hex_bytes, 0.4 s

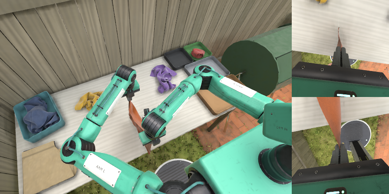R 41 752 221, 1 100 0, 90 -1 44, 2. L -78 754 463, 0 100 0, 90 0 44, 2. Base. Camera 1067, 2 85 53, 100 -2 0

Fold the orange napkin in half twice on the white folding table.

7C47EA8E4800800800FFC7F37F48DC800800800FE7800800800
